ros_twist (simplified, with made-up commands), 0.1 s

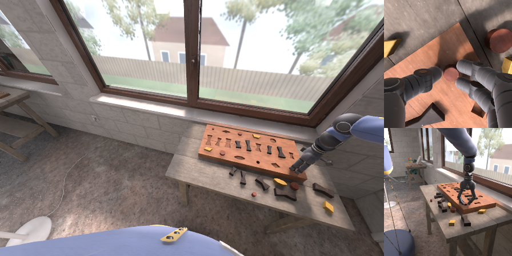R 688 -478 65, 0 2 -100, -82 58 1, 22, tips 0 -21 176, 15 23 178, -15 24 178. Base. Camera 134 16 787, 68 21 -71, 29 -96 -1

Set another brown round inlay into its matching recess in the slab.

twist: {linear: {x: -0.028, y: -0.020, z: 0.057}, angular: {x: 0.00, y: 0.00, z: 0.00}}
gripper: {position: 0.052}
thumb: {thumb_x: 0.000, thumb_y: -0.017, thumb_z: 0.000}
index: {index_x: 0.000, index_y: 0.011, index_z: 0.000}
middle: {middle_x: 0.000, middle_y: 0.011, middle_z: 0.000}
cmd_vel: {linear: {x: 0.000, y: 0.000}, angular: {z: 0.00}}
